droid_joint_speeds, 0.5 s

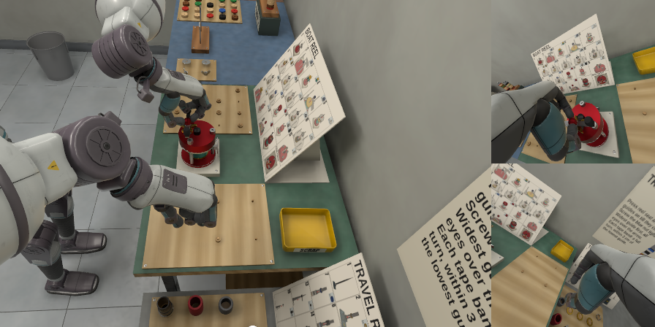R joints 109 68 -123 122 41 -52 76, 601 -315 189, 0 0 -100, 100 -1 0, 11, tips 22 36 153, 23 80 155, 9 55 92. L joints 82 27 -97 115 38 -101 118, 580 -1 144, -1 0 -100, -87 -49 1, 4, tips 24 -40 133, 27 -75 135, 9 -54 92. Torso joints 559. Base. Camera 643 -603 728, 11 62 -78, 99 -7 8

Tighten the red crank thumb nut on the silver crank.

[0.00, 0.00, 0.00, 0.00, 0.00, 0.00, 0.00, 0.90, 0.000, 0.000, 0.000, 0.000, 0.000, 0.000, 0.000, 0.000, 0.000, 0.09, 0.17, -0.12, 0.11, -0.13, 0.52, -0.58, 1.00, 0.000, -0.015, -0.006, 0.002, 0.015, -0.005, 0.000, 0.001, -0.011, 0.001, 0.000, 0.000, 0.000]
